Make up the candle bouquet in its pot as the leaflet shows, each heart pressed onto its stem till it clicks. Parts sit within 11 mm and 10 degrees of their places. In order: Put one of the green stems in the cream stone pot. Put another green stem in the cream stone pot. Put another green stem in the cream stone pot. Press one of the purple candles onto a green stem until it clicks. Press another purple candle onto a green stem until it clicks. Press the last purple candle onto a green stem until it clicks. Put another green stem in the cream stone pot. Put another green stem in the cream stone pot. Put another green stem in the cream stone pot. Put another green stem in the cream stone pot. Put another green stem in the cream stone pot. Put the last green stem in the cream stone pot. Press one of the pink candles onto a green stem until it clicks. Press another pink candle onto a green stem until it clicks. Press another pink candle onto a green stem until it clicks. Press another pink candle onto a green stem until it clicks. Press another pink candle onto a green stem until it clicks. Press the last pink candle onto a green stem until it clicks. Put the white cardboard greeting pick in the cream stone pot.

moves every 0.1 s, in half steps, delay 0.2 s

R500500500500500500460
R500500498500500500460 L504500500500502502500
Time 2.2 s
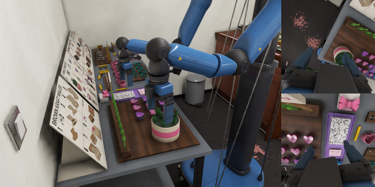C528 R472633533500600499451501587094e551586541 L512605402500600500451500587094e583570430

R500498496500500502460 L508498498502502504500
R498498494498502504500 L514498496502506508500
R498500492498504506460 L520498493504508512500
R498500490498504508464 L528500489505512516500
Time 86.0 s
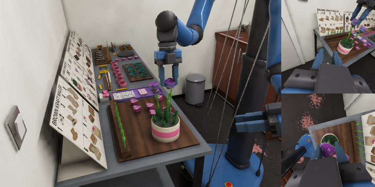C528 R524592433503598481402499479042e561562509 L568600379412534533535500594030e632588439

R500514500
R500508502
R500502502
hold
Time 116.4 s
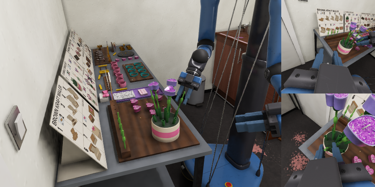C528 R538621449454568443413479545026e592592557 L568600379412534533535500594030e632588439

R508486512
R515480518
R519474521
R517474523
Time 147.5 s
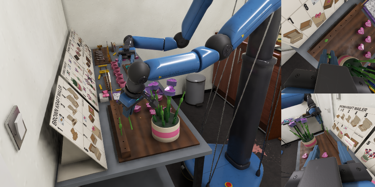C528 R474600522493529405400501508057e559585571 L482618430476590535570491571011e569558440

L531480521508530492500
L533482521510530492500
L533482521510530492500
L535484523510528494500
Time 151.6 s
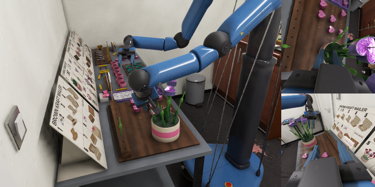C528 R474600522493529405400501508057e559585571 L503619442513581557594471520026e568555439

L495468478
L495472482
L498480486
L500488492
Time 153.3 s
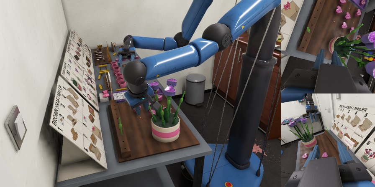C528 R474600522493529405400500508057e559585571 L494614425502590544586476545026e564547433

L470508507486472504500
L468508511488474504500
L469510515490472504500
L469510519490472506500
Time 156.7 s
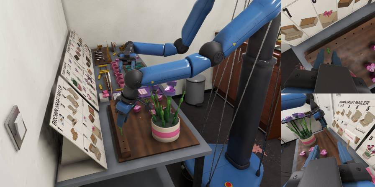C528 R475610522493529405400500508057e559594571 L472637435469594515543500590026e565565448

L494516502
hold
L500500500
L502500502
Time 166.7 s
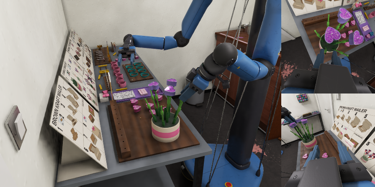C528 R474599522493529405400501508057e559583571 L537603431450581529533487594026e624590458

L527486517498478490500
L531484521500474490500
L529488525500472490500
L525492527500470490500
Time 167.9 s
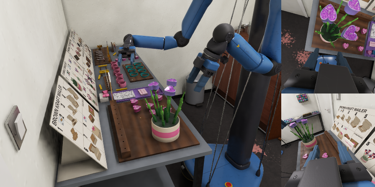C528 R475599522493529405400500508057e559583571 L550601447459591498470488595057e639591468

L497522532500470494500
L495524534500470494500
L493528534500468494500
L491530534500468494500
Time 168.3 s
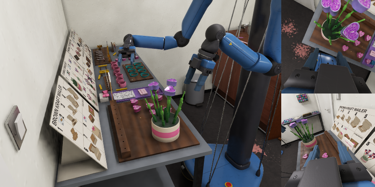C528 R475599522493529405400500508057e559583571 L550606454465593489448491585057e639591467

L489530534500470496500
L487532534498470496500
L485534535498468496500
L483534535498468498500
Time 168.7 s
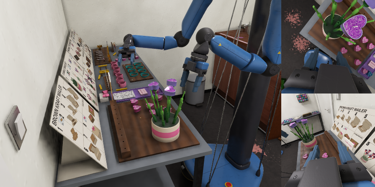C528 R475599522493529405400500508057e559583571 L548613462473594480429494570057e635591467

L481534535498470498500
L479534535498470496500
L479534535496470496500
L479534535494470498500
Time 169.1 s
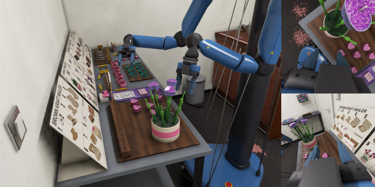C528 R475599522493529405400500508057e559583571 L544621470481594472414498551057e628591469

L477534533494468498500
L477532533494468498500
L477530533492470500500
L477530533492472500500
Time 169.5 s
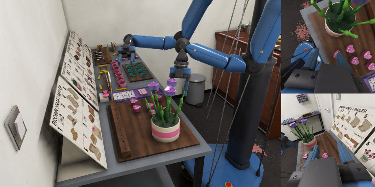C528 R475599522493529405400500508057e559583571 L539629477491593464404502528057e617589474

L475528531492470500500
L475526531490470500500
L477524529488472500500
L477522529488472500500
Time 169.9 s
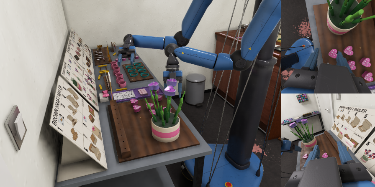C528 R475599522493529405400500508057e559583571 L534635484500590456400503505057e605585480

L477518527488472502500
L481518523488476502500
L488524508490482500500
L496530494494490500500
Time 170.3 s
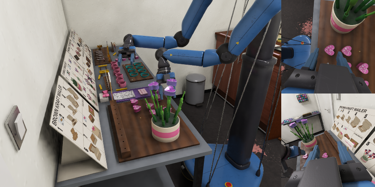C528 R474599522493529405400501508057e559583571 L529640491510585448401501483057e592577488

L502526488
L504516490
L504508494
L502502498500500500500
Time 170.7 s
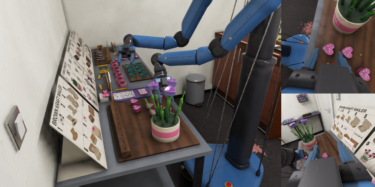C528 R474599522493529405400501508057e559583571 L528646490514583445403501476057e589575489

hold
hold
hold
L500506496
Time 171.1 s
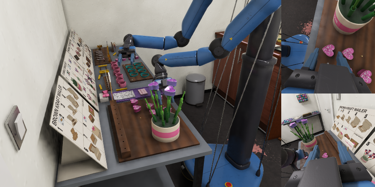C528 R475599522493529405400500508057e559583571 L528647489514583445403501476057e589575489

L502512492
L502520490
L502528486
L503528484
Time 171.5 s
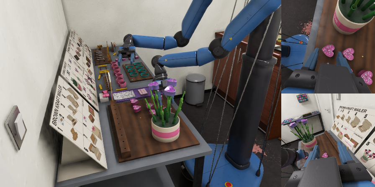C528 R475599522493529405400500508057e559583571 L528649488514583445403501476057e588575489

L503524484
L504518486
L504512490
L502508496
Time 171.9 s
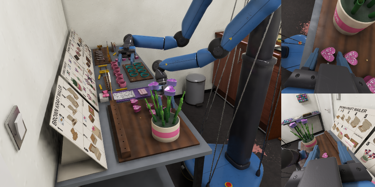C528 R474599522493529405400501508057e559583571 L528655485514583445403501476057e588575488

hold
hold
L500498500500500500460
L502498500500500500460
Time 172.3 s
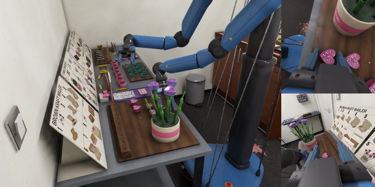C528 R474599522493529405400501508057e559583571 L529656484514583445403501476057e588575487

L502500500500500500460
hold
L500500500500500500460
L500498500500500500490
L500498500500500500490
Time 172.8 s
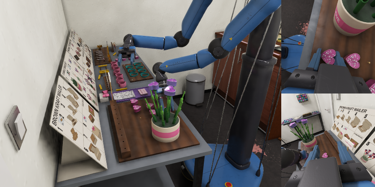C528 R475599522493529405400500508057e559583571 L529656484514583445403501476042e588575487

L500500500500500500490
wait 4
L500492500
L500482500
L500468500
L502460500502502500500
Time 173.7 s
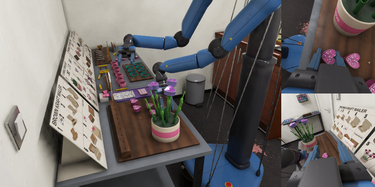C528 R474599522493529405400501508057e559583571 L529655484514583445403501476042e589575487

L510458496506510498500
L518460489510518498500
L524466487514524496500
L525472485514528496500
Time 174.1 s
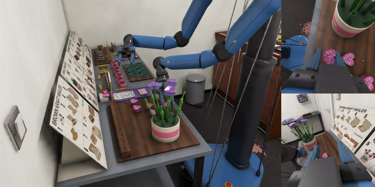C528 R474599522493529404400501508057e559583571 L530646483512585448402502482042e597581483

L525474483512528498500
L525474483512528498500
L523474483512528498500
L523474483512528498500
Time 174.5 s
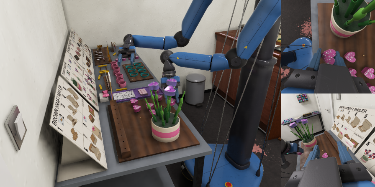C528 R475599522493529404400500508057e559583571 L535640480503590456400505503042e610587477

L523474483512528498500
L521474483510528500500
L521476481510528502500
L521476481510530502500
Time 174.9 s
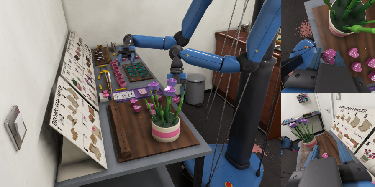C528 R474599522493529404400501508057e559583571 L540634476495593465403505525042e620590472

L519474481508530502500
L517474479508528502500
L517476479508528502500
L515476481506530504500
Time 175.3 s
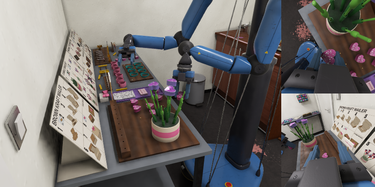C528 R475599522493529404400500508057e559583571 L545628472487596474412501547042e629591469

L515476479506530506500
L515476479506530506500
L513476480506530506500
L511476478506528506500
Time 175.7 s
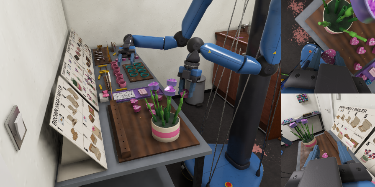C528 R474599522493529404400501508057e559583571 L548623467479596483425495566042e637591467

L511476478504528506500
L509476480504530508500
L509478478504530508500
L509478476504528510500
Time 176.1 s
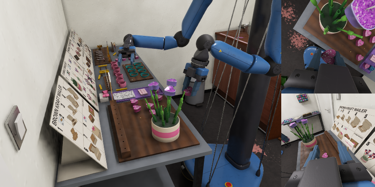C528 R475599522493529405400501508057e559583571 L550617463471596493442488581042e642591467

L507480478502528510500
L505480478502530510500
L503480476502530510500
L501482476502528512500
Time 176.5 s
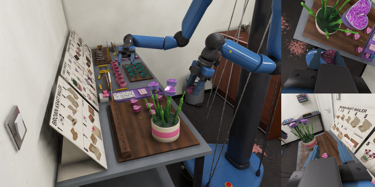C528 R475599522493529405400500508057e559583571 L552613458464593504463482591042e645591469

L499482476500528512500
L499482476500528512500
L499482476500526512500
L497482474500526514500
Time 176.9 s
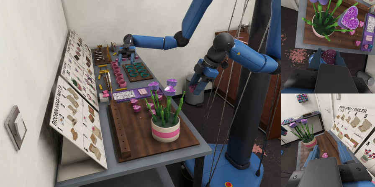C528 R474599522493529405400501508057e559583571 L552609452458590514487479597042e644591470

L495484474500528514500
L493486476500528514500
L491486476500526514500
L491486476501526516500
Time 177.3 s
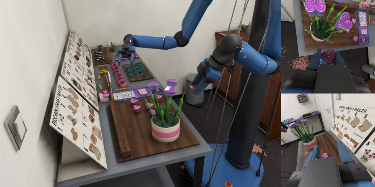C528 R475599522493529405400500508057e559583571 L551605447452585524510478597042e640591470

L489488474499526516500
L487488474499526516500
L485488476501526518500
L483490477501524518500
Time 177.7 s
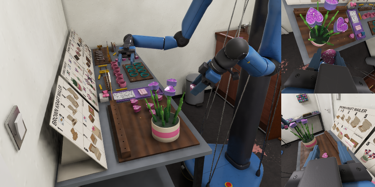C528 R475599522493529405400500508057e559583571 L549602441449579534532480593042e634591466

L483490475499524518500
L481490475499524520500
L479492475499524520500
L477494475499522520500
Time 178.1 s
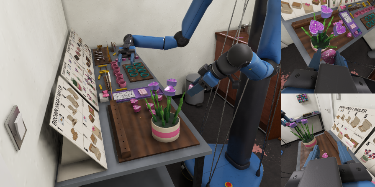C528 R475599522493529405400500508057e559583571 L545600436446571545552487584042e629591460

L477496477499520518500
L479498481499518518500
L482502487498514514500
L486508492498510510500
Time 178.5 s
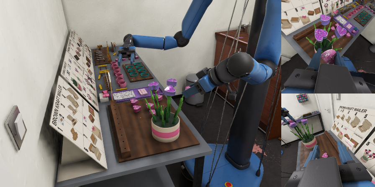C528 R475599522493529405400500508057e559583571 L540599431444563554567496574042e623589454

L492512498
L496512502
hold
hold
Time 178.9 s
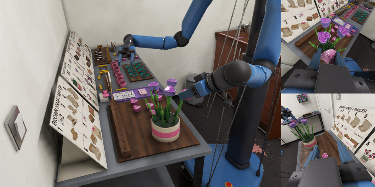C528 R474599522493529405400501508057e559583571 L537601429444560557572501570042e622589452

L500500500
hold
hold
L498504500
L498508502
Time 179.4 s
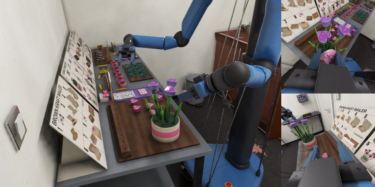C528 R475599522493529405400501508057e559583571 L537601429444560557571501570042e622589452

L496508502
L496508502
L496508502
L498508502
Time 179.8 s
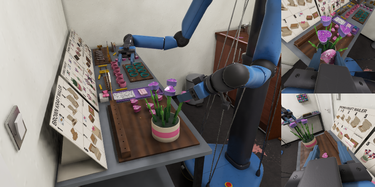C528 R475599522493529405400500508057e559583571 L536603430444560557571501570042e622589453

L498508500
L498506500
L498506502
L498508502
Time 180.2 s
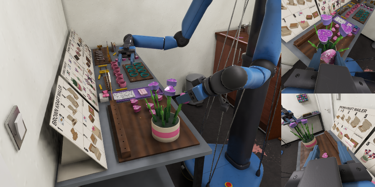C528 R474599522493529405400500508057e559583571 L536605430444560557571501570042e622589453

L498508502
L498508502
L498510504
L496512504500500500500
